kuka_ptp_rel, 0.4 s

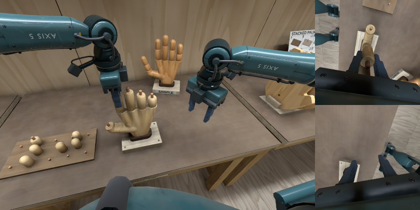R joints 90 59 -88 118 -89 92 -57, 399 -240 201, 0 0 -100, -91 -42 0, 56. L joints 110 14 -108 84 -69 80 154, 479 25 249, 0 0 -100, 100 -2 0, 31. Torso joints 474. Base. Camera 109 -20 556, 70 -17 -69, -24 -97 0

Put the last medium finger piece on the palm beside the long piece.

L: PTP_REL {A1 -0.75, A2 0.05, A3 -0.50, A4 0.57, A5 -0.71, A6 -0.96, A7 0.43}
L: GRIP(1.2)
